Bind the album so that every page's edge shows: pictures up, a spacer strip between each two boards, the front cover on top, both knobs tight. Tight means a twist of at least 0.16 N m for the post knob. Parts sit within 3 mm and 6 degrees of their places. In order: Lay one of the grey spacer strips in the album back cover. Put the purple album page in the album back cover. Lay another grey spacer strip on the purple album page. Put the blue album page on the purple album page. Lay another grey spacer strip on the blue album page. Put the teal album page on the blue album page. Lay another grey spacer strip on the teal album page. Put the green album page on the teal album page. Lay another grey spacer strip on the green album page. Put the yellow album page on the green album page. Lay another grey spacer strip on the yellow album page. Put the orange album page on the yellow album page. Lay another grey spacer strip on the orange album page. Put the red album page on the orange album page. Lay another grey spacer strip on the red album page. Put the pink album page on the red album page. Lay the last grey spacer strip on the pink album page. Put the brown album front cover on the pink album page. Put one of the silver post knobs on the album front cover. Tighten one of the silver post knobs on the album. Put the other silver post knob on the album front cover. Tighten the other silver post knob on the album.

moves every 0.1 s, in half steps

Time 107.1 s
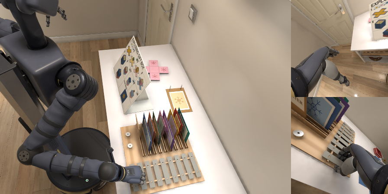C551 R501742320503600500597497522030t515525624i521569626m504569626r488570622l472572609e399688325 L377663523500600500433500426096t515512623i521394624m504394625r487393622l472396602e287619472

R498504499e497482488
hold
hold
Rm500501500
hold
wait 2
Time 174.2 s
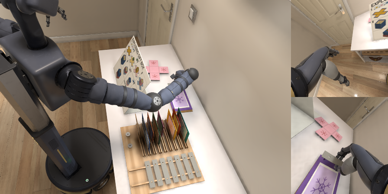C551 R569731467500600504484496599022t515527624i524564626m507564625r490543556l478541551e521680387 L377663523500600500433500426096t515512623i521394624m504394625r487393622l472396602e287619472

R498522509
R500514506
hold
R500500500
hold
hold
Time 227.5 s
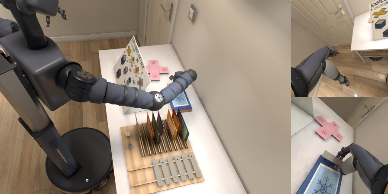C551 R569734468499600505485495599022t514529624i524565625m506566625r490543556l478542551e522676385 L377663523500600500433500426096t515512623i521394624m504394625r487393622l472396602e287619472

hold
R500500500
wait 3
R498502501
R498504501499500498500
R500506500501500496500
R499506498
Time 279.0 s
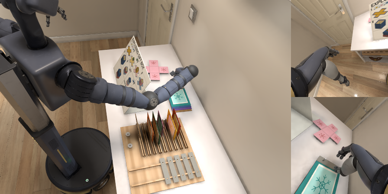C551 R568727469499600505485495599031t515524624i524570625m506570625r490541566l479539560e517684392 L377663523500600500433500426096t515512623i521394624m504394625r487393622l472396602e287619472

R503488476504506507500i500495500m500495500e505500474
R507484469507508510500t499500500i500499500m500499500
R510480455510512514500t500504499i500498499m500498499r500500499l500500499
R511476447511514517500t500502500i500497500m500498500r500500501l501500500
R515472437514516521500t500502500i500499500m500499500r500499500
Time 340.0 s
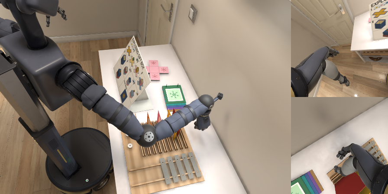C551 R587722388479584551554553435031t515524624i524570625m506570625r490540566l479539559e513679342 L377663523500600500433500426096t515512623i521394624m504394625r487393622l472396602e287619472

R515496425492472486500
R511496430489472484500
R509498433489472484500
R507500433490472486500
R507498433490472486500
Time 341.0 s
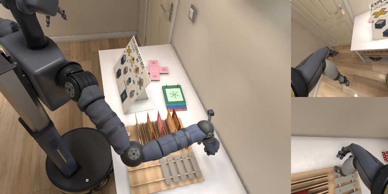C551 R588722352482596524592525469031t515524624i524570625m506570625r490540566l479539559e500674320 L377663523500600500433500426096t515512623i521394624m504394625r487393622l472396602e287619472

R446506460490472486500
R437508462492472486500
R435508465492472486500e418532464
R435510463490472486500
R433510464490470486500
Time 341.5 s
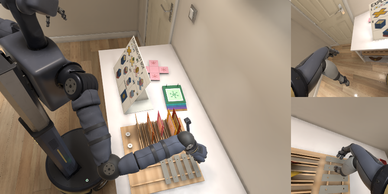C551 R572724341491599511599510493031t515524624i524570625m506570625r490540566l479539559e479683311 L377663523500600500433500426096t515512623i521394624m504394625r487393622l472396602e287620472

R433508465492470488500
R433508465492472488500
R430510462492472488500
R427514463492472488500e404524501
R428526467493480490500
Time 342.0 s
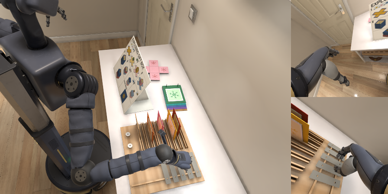C551 R553727332502600502598498518031t515524624i524570625m506570625r490540566l479539559e454688307 L377663523500600500433500426096t515512623i521394624m504394625r487393622l472396602e287619472

R432538476496488493500
R445542485498492499500
R460540491
R474534495
R483528499500500500500
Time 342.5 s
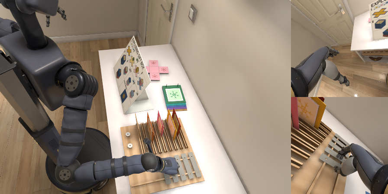C551 R542737328503600501597496523031t515524624i524570625m506570625r490540566l479539559e439691310 L377663523500600500433500426096t515512623i521394624m504394625r487393622l472396602e287619472

R487522500
R491516498
hold
hold
hold
R500500500
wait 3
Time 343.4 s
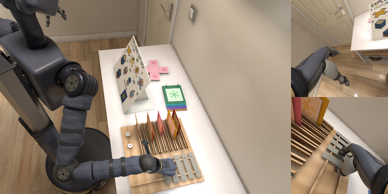C551 R540740328504600501597496523031t515524624i524570625m506570625r490540566l479539559e437692311 L377663523500600500433500426096t515512623i521394624m504394625r487393622l472396602e287619472

R500504500
R502508499
R502508499
R500506500
R498504499
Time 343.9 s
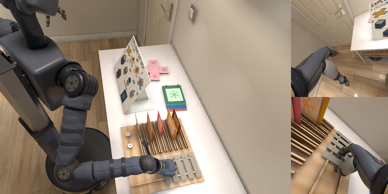C551 R540741328503600501597496523031t515524624i524570625m506570625r490540566l479539559e437693311 L377663523500600500433500426096t515512623i521394624m504394625r487393622l472396602e287619472

R495502497
R493500498
R492500500
R494500500
R496502499
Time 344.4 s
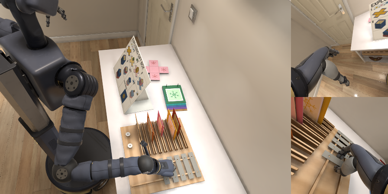C551 R539742328504600501597496523031t515524624i524570625m506570625r490540566l479539559e435693311 L377663523500600500433500426096t515512623i521394624m504394625r487393622l472396602e287619472

R498504501
R500506500
R502504499
R500504500
R500502500
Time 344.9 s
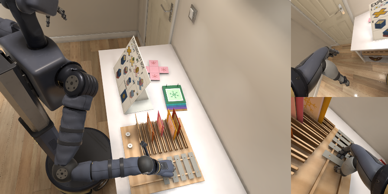C551 R539743328503600501597496523031t515524624i524570625m506570625r490540566l479539559e435693311 L377663523500600500433500426096t515512623i521394624m504394625r487393622l472396602e287619472

hold
hold
hold
hold
hold
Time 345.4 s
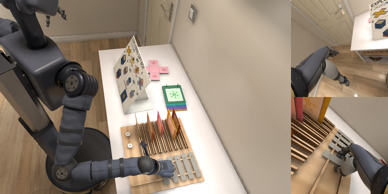C551 R539743328504600501597496523031t515524624i524570625m506570625r490540566l479539559e435693311 L377663523500600500433500426096t515512623i521394624m504394625r487393622l472396602e287619472

Rt500502500i500498500m500499500
Rt500505500i500495500m500495500
Ri500495500
Rt500504500i500494500m500495500
Rt500501500i500499500m500499500
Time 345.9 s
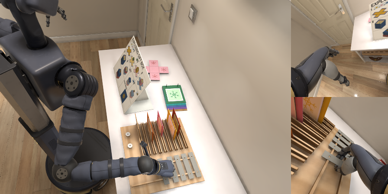C551 R539743328504600501597496523023t515527625i524565626m506566626r490540566l479539559e435693311 L377663523500600500433500426096t515512623i521394624m504394625r487393622l472396602e287619472

Rt500505499i500498499m500498499r500500499
Rt501509497i499496498m500497498r500500497l500500497
Rt501509498l501500497
Rt501509498i499495499m500496499r500500497
Rr500500497l501501498
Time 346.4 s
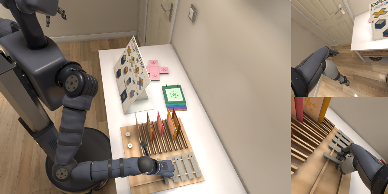C551 R539743328503600501597496523011t516536622i523561624m506562624r490540562l479539556e435693311 L377663523500600500433500426096t515512623i521394624m504394625r487393622l472396602e287619472

Rt499494502i501503501m500502501r500500499l500500499
Rt499498502i501499501m500497501r500500504l499500504
Ri501498501m500497501
Rt500504500i500496500l500500503
Rt499500500i500499500m500501500
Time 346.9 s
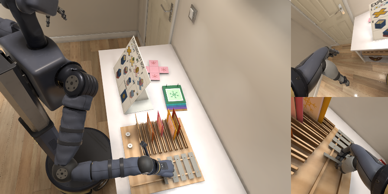C551 R539743328504600501597496523010t515535624i524559625m506560625r490540566l479539560e435693311 L377663523500600500433500426096t515512623i521394624m504394625r487393622l472396602e287619472

R498500501501500502500t500489500i500511500m500511500
R496498499499500504500t500486500i500514500m500513500
R496498499499500504500
R498498501499500502500
hold
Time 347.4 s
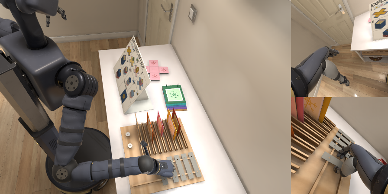C551 R538743328501600500597499523037t515521624i524573625m506573625r490540566l479539559e435692311 L377663523500600500433500426096t515512623i521394624m504394625r487393622l472396602e287619472

R500500500
hold
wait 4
R498500499500496500500t500505500i500495500m500495500e498510507
R495498497500492500500
Rt500505500i500495500m500495500e497508505
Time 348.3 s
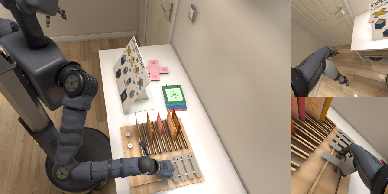C551 R537743327501600500597499526030t515524624i524569625m506569625r490540566l479539559e435693311 L377663523500600500433500426096t515512623i521394624m504394625r487393622l472396602e287619472

Rt500504500i500495500m500495500
Rt500503500i500495500m500495500
Rt500504500i500495500m500495500
Rt500502500i500499500m500499500
Rt500507498i499498499m500498498r500501499l500500499
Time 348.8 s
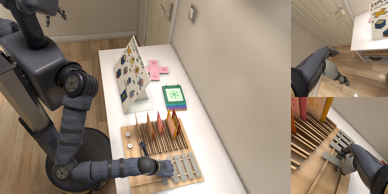C551 R537742327501600500596499526024t515526625i524565626m507565626r490540566l479539559e435694312 L377663523500600500433500426096t515512623i521394624m504394625r487393622l472396602e287619472

Rt501510497i499497498m500497498r500500497l501500497
Rt501509498i499497499
Rt501509498i500495499m499495499r500500497l501500497
Rr500500497l500500498
Rt500508498r500500497l500500498
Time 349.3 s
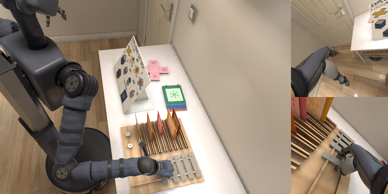C551 R537742327501600500597499526022t515528624i524565625m506565625r490540561l479539555e435694312 L377663523500600500433500426096t515512623i521394624m504394625r487393622l472396602e287619472

R502494501r500500497l500500498
R504486501
R509478502r500501497l500501498
R516474504
R529470508500498500500
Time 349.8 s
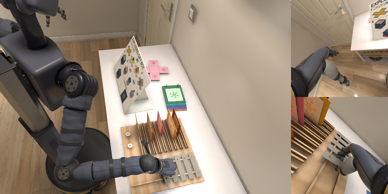C551 R540738328501600500596499526022t515528624i524565625m506565625r491541557l479540553e437693311 L377663523500600500433500426096t515512623i521394624m504394625r487393622l472396602e287619472

R545470510t501509498r499501499l500501499
R562472511500498500500
R575476515500496500500
R585478521500496500500m500495498r500501499l500501499
R590476521500496500500
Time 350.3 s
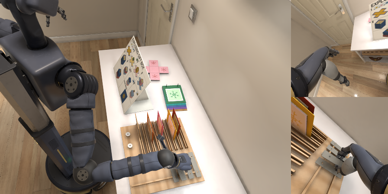C551 R558731332500600500596499529022t515528624i524565625m506564625r490542556l478542551e455691309 L377663523500600500433500426096t515512623i521394624m504394625r487393622l472396602e287619472

R591476525500490500500
R586476531500482500500
R573480537499476498500
R558486539499470498500
R547490540499466498500
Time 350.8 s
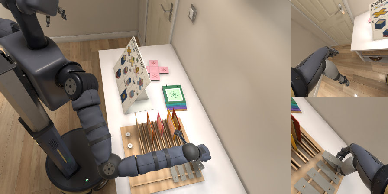C551 R578726341500600500587500549022t515528624i524565625m506564625r490542556l478542551e479685312 L377663523500600500433500426096t515512623i521394624m504394625r487393622l472396602e287619472

R545492539500466500500
R545492539500466500500
R543492539500466500500
R540492542502466499500
R535492548501466498500
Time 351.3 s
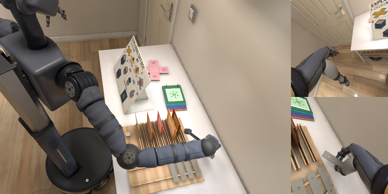C551 R590724352500600501568500574022t515528624i524565625m506564625r490542556l478542551e496677319 L377663523500600500433500426096t515512623i521394624m504394625r487393622l472396602e287619472

R521492565499468498500
R505492582500468500500
R492492592500470500500
R484494594500472500500e522496525
R480494594502472499500
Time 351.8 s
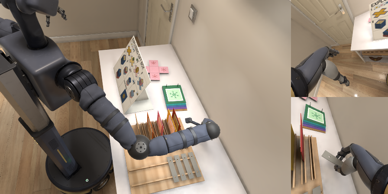C551 R589722374500600499544500590022t515528624i524564625m506564625r490542556l478542551e506674327 L377663523500600500433500426096t515512623i521394624m504394625r487393622l472396602e287619472

R480494594502472499500
R480494596500472500500
R480494596500472500500
R480494596502472499500
R480496594502470499500
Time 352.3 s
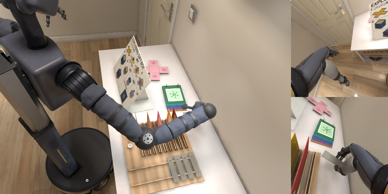C551 R584721400500600500519500598022t515528624i524564625m506564625r490542556l478542551e512677338 L377663523500600500433500426096t515512623i521394624m504394625r487393622l472396602e287619472

R478496596500472500500
R479496598500472500500
R478492596501472502500
R478490594502474501500
R475496593502480499500
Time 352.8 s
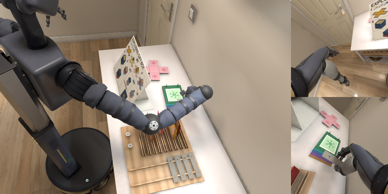C551 R578719425500600500494500600022t515528624i524564625m506564625r490542556l478542551e518681357 L377663523500600500433500426096t515512623i521394624m504394625r487393622l472396602e287619472

R472506594500486500500
R469514593500492500500
R468518591
R467518591
R467518591
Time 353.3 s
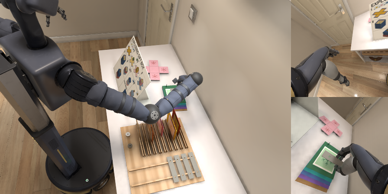C551 R570723450500600500489500599022t515528624i524564625m506564625r490542556l478542551e518685373 L377663523500600500433500426096t515512623i521394624m504394625r487393622l472396602e287619472

R467520587
R470522582
R474522566
R479522550
R485524534
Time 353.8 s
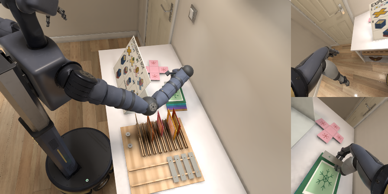C551 R563729468500600500489500599022t515528624i524564625m506564625r490542556l478542551e516687386 L377663523500600500433500426096t515512623i521394624m504394625r487393622l472396602e287619472

R490526522
R496522514
R498516509
R499508504
hold
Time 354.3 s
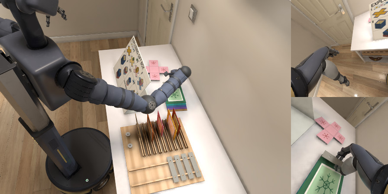C551 R562734471500600500489500599022t515528624i524564625m506564625r490542556l478542551e515689390 L377663523500600500433500426096t515512623i521394624m504394625r487393622l472396602e287619472

hold
R500500500
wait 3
R502502499500498500500
R506506498500496500500
hold
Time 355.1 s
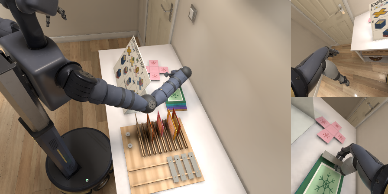C551 R563735471500600500487500599022t515528624i524564625m506564625r490542556l478542551e515688390 L377663523500600500433500426096t515512623i521394624m504394625r487393622l472396602e287619472

hold
hold
hold
Rt500509498i498495499m500496499r500501500
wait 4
R501500498
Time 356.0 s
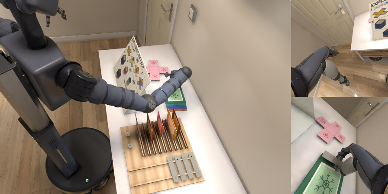C551 R563734471500600500487500599022t515528624i523564626m506565626r490543556l478542551e515688391 L377663523500600500433500426096t515512623i521394624m504394625r487393622l472396602e287619472

hold
hold
hold
R498500499
R496500499
hold
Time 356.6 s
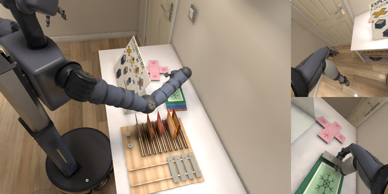C551 R562735471500600500487500599022t515528624i523564626m506565626r490543556l478542551e515688390 L377663523500600500433500426096t515512623i521394624m504394625r487393622l472396602e287619472

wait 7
R499500502
hold
hold
R500502500
hold
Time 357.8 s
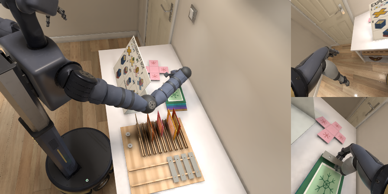C551 R562735471500600500487500599022t515528624i523564626m506565626r490543556l478542551e515689390 L377663523500600500433500426096t515512623i521394624m504394625r487393622l472396602e287619472

R499504498
R499504498
R502504499
R502504499
R500506500
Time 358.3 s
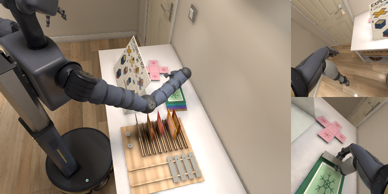C551 R562736471500600500487500599022t515528624i523564626m506565626r490543556l478542551e515689390 L377663523500600500433500426096t515512623i521394624m504394625r487393622l472396602e287619472

R500506500
R500506500
R500504500
R498504501
R500504500
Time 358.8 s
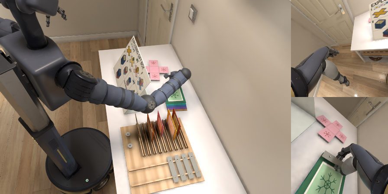C551 R562737471500600500487500599022t515528624i523564626m506565626r490543556l478542551e514689391 L377663523500600500433500426096t515512623i521394624m504394625r487393622l472396602e287619472

R500502500
hold
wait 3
R500502500
R500504500
R499506498
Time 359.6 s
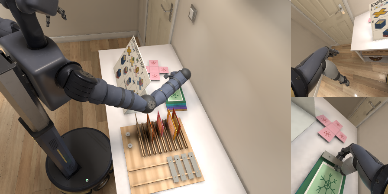C551 R562738471500600500487500599022t515528624i523564626m506565626r490543556l478542551e514689391 L377663523500600500433500426096t515512623i521394624m504394625r487393622l472396602e287619472

R499506498
R500504500
hold
hold
hold
Rt500504499i500498499m500497499
